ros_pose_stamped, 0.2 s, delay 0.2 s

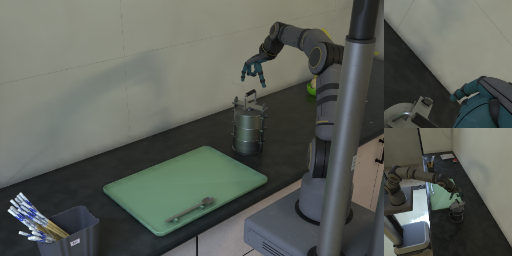R 558 -249 272, -3 0 -100, 100 2 -3, 61, tips 13 -11 103, 13 89 104, 5 37 63. Base. Camera -478 910 819, 69 -58 -43, -65 -76 -1
pose: {position: {x: 0.5578, y: -0.2494, z: 0.2720}, orientation: {x: -0.699, y: -0.715, z: 0.013, w: 0.010}}
gripper: {position: 0.0609}
thumb: {thumb_x: 0.0125, thumb_y: -0.0109, thumb_z: 0.1031}
index: {index_x: 0.0127, index_y: 0.0886, index_z: 0.1036}
middle: {middle_x: 0.0050, middle_y: 0.0365, middle_z: 0.0628}
base: {forward: 0.0000, left: 0.0000, turn_left: 0.000}

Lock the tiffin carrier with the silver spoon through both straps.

pose: {position: {x: 0.5541, y: -0.2474, z: 0.2743}, orientation: {x: -0.699, y: -0.715, z: 0.013, w: 0.009}}
gripper: {position: 0.0610}
thumb: {thumb_x: 0.0126, thumb_y: -0.0111, thumb_z: 0.1032}
index: {index_x: 0.0126, index_y: 0.0888, index_z: 0.1035}
middle: {middle_x: 0.0047, middle_y: 0.0367, middle_z: 0.0625}
base: {forward: -0.0630, left: 0.0403, turn_left: 0.001}
